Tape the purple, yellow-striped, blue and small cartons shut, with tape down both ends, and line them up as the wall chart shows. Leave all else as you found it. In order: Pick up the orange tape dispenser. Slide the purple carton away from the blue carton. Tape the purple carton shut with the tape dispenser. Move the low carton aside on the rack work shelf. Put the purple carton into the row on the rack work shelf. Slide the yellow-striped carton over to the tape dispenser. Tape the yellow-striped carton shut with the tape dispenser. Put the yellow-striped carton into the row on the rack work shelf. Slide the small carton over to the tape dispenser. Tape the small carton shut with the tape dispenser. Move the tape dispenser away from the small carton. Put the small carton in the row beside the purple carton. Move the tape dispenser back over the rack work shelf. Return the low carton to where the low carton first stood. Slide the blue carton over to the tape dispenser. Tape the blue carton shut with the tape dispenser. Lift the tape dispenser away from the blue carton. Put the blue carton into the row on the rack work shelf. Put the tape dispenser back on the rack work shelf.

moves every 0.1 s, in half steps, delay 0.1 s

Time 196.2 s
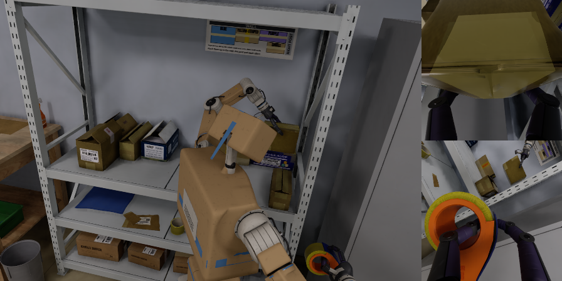C525 R632718471495509599550414510020t500477646i500513646e591695367 L607656625570570485521499598097t500558646i500445647e514631617

B513523500
B507513500
hold
hold
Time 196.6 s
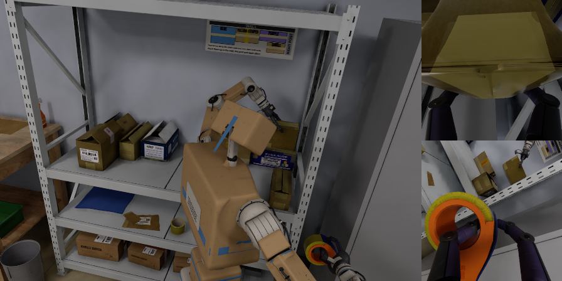C525 R635718483495510599550414511020t500477646i500513646e593695376 L609658638570570485521500598097t500558646i500445647e516631626

hold
hold
hold
hold
